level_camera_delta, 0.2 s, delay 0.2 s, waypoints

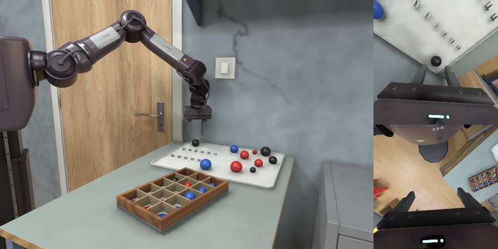R -492 -134 546, 0 100 0, 90 0 44, 110. L 43 270 1095, -4 98 20, -98 0 -19, 47. Base. Camera 336, 0 21 98, 100 -1 0

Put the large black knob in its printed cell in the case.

R500500500500500500500 L499506500500507500500 B499500500
